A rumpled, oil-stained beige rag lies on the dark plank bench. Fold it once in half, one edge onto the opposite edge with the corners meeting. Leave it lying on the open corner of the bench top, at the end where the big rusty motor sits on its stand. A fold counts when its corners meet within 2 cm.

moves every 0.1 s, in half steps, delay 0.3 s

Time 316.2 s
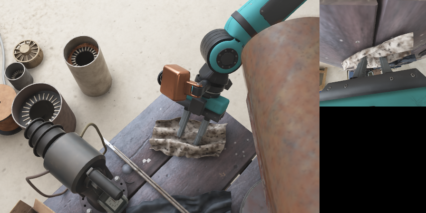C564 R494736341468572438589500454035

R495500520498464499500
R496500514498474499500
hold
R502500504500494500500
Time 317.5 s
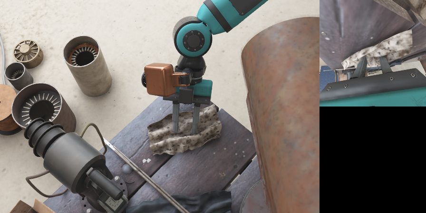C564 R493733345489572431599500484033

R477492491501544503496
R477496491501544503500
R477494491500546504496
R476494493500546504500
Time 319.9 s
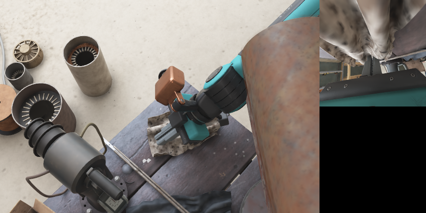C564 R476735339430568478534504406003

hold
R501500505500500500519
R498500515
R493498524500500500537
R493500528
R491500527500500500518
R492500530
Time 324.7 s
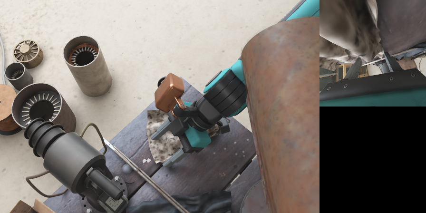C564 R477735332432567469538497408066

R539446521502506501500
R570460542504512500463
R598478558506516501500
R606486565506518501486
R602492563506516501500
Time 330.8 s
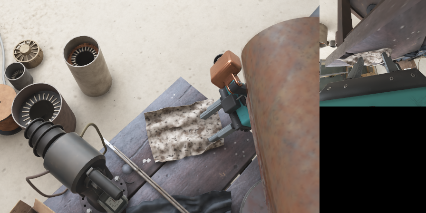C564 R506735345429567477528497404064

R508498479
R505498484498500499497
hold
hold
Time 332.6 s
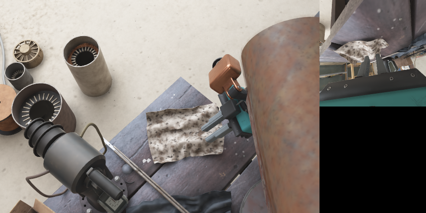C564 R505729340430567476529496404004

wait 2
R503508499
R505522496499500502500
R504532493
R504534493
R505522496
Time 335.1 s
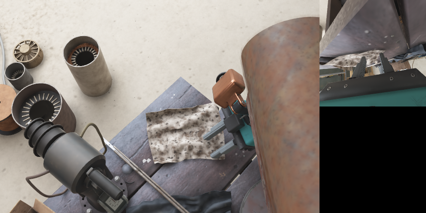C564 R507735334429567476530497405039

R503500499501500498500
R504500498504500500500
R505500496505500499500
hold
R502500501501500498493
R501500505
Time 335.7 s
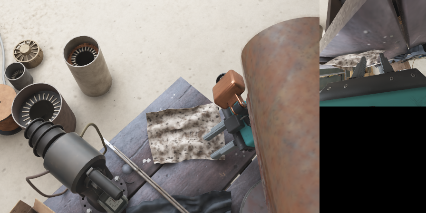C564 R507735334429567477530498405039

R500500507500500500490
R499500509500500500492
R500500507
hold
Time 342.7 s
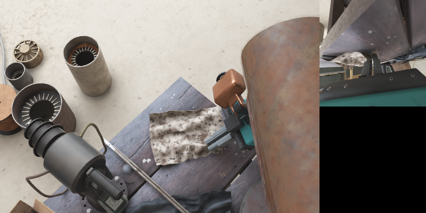C564 R507735335429567478530500405012

R500478504500492500500
R496468507500488500490
R477466514500488500500
R454472522500490500485
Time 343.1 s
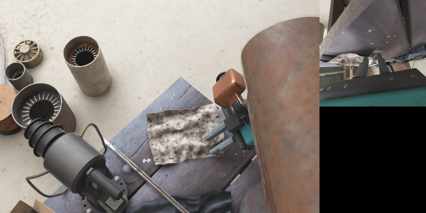C564 R507734335429567477531500405026

R437482528
R438488526498496499497
R447488522
R457488518499498502500
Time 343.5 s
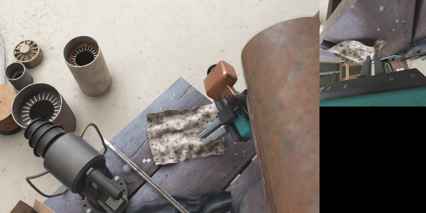C564 R501730338431567473537500407010

R472490511
hold
hold
hold
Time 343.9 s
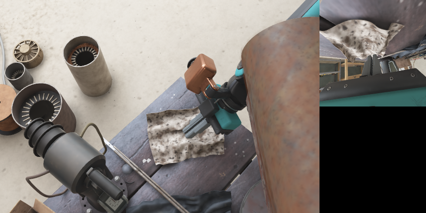C564 R493729341432567472539500408003

hold
R507508488502502501500
R513520478503506502500
R516532472503508502500
R512534479503510502500
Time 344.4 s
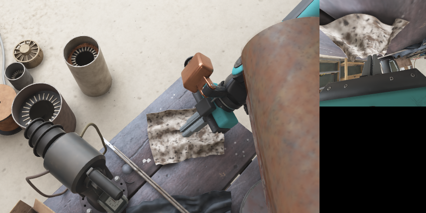C564 R492729341431567472539500408003

R508524491
R504512498
hold
hold
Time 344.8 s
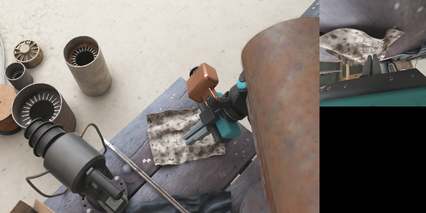C564 R494734337430567476534503406003

hold
R502498501
R503498499503500499500
R501498505503500499517
R498498515
R494498522500500500534
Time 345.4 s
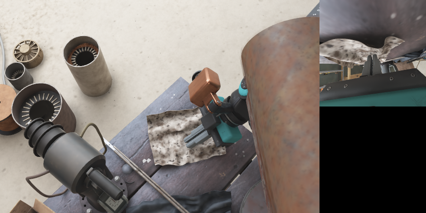C564 R494735337429567477533503406003

R494498526
R492498525500500500540
R495498525500500500532
R493500524500500500527
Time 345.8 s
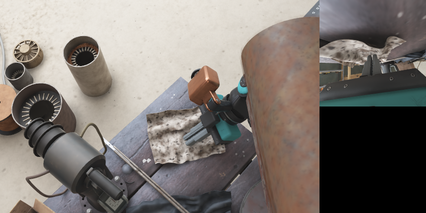C564 R493735340429567477534504406022

R493500524
R493500524500500500517
R494498526
R494500526503500499516
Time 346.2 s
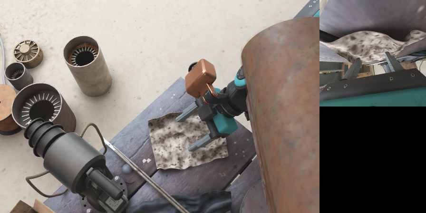C564 R492735344429567477534503406070

R492500525
R493500519
R496500514
hold
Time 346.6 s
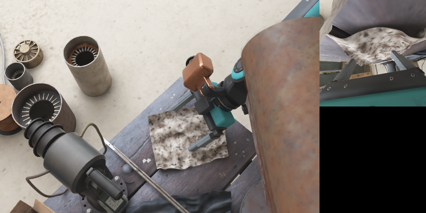C564 R491735348429567477534503406104

hold
hold
R497474501500500500494
R488456500502500501490
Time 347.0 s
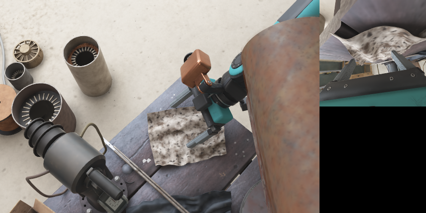C564 R490735349429567477534503406104

R464454495503500499490
R438470491501502498490
R427492489502502497460
R435498492501500498460
R460494497500500500460
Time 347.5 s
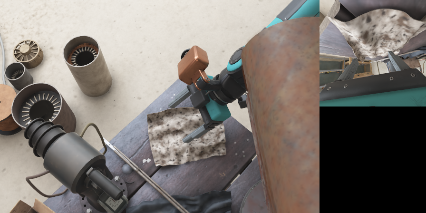C564 R487729349429567478534504406084

R481492500499500502464
hold
hold
R502496501
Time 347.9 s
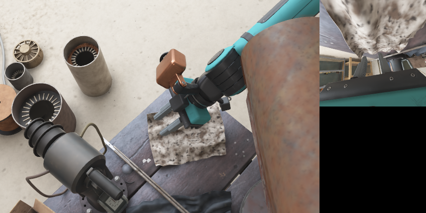C564 R476730347430569478533504406012

hold
hold
R502508501
R502518501
R502530501
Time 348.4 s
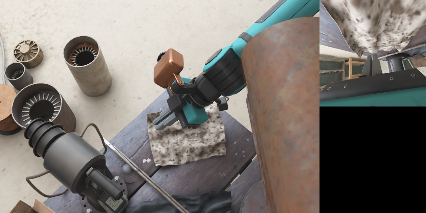C564 R476730347430568479533504406005

R503528499498498499500
R502518501
R502506501
hold
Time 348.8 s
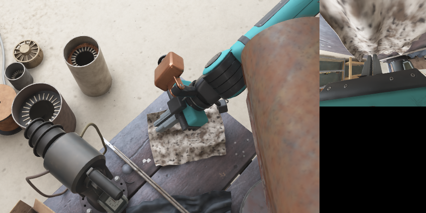C564 R476734347430568478533504406005

R502496501500500500497
hold
R502496501500500500506
hold
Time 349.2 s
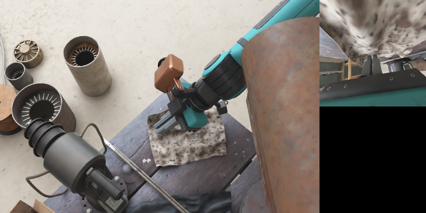C564 R476735347431568478534503406001

hold
hold
hold
R502498501
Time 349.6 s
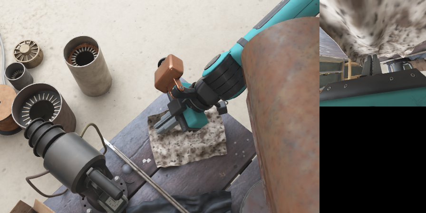C564 R476735347431569478534503406004

R501498503499502502500
R499498506499502502510
R497498512
R495498516500500500517
R496498519
R497500517500500500510
R497500517
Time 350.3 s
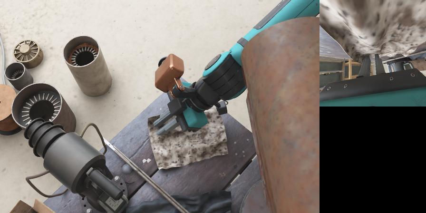C564 R476735348430568478533503406023

R496500514
hold
hold
hold
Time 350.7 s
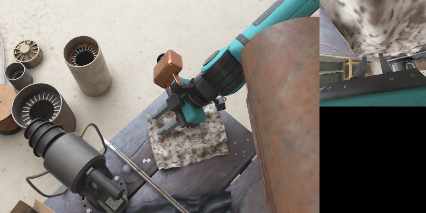C564 R475735350430568478533503406035

hold
R500498504502500501505
R499500509503500499500
R498500511501500498505
R497500512499500497500
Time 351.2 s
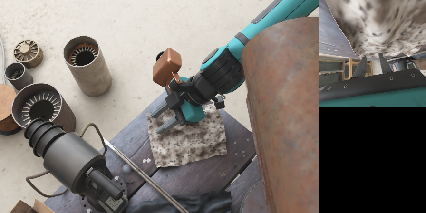C564 R475735351430568478533503406035

R498500511497500498500
R499500509497500498500
R501500505497500498500
R501500503
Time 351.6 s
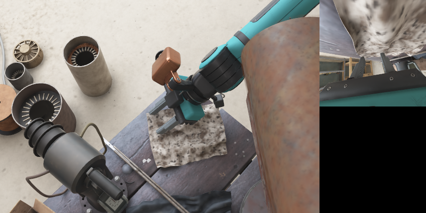C564 R474735352430568477533503406045

R502500501500500500493
hold
R501500498500500500492
R502500497
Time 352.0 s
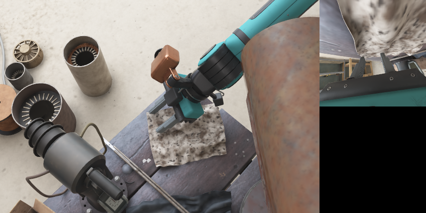C564 R474735353431568476533500406045

R502498497500500500492
R503500495
R502500497500500500497
hold
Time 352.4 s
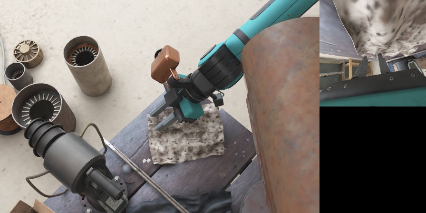C564 R474735352431568476533500406022

R502500501
hold
hold
R502478501
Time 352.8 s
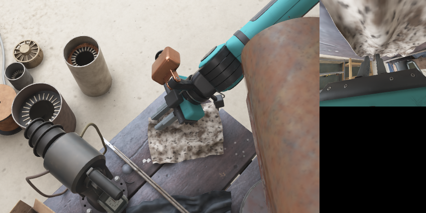C564 R475735351431568476533500406019

R502462497500500500496
R506456471498496499500
R511468446496494500495
R513486427496492500500
R514494425495492501500
R514494434495492501500
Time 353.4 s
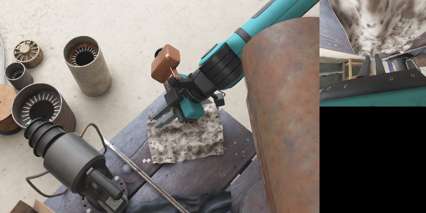C564 R475731349431568475534500406008

R512496449496492500500
R507496469
R505494484500498500503
R503494495499500502503
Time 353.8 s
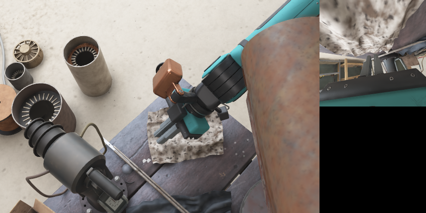C564 R477730336432567470539498408009

R503494499499500502503
R502496501499500502495
R501496503500500500500
hold
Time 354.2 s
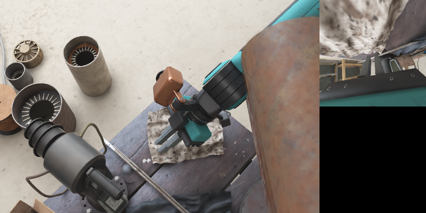C564 R478730333433567469540497408012

R502496501
hold
hold
hold
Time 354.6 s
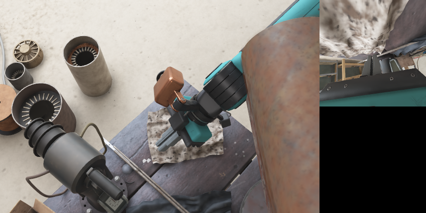C564 R478730333433567469540497408003

R497506501
R493516500499504502500
R490526501
R490528501497506501500
R493518500
hold
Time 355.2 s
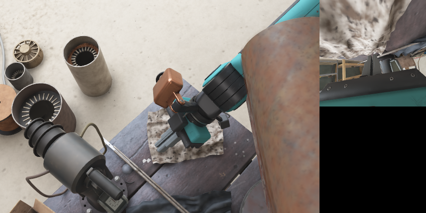C564 R477733333432567469539497408003

hold
hold
hold
hold
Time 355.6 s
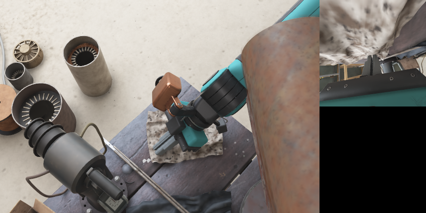C564 R475735333432567470537496407003

R502498501502500501500
R503498499503500499513
R504498493
R507498488500500500523
R509498485
R509500485500500500512
R507500484
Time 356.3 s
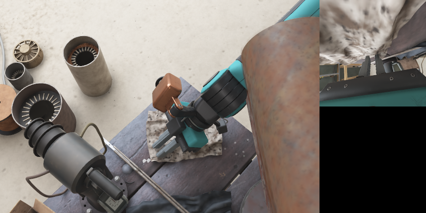C564 R476735332432567471537497407026

R505500487
R505500491
hold
hold
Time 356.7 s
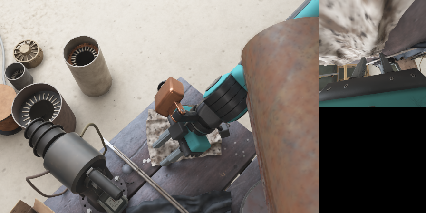C564 R477735329432567471537497407039

hold
hold
R502500501502502501500
R503500499503502502500
hold
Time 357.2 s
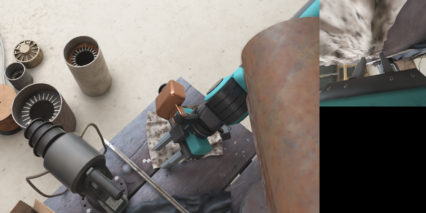C564 R477735329432567471537497407039

R502500501503500499494
hold
R500498504501500498494
hold
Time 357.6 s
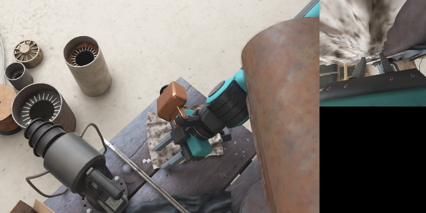C564 R477735328431567473536500407033

R499498506498500499497
R499498506498500499490
hold
R501498503500500500510
